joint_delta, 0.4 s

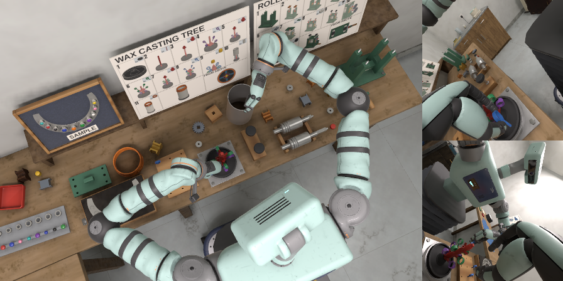R joints 95 56 -72 69 -61 118 32, 501 -123 234, -14 48 -87, -75 52 41, 18, tips 13 19 104, 13 61 106, 5 37 62. L joints 69 55 -47 132 110 -86 23, 363 62 123, 4 7 -100, -4 100 7, 8, tips 13 -25 104, 13 -55 105, 6 -36 60. Torso joints 197. Base. Camera 138 158 1337, 26 -11 -96, -40 -92 0

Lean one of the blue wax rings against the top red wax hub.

R506502487502510495497501t500500500i500500500m500500499 L798297336308590356703497t500498500i500502500m500500500 B500500500
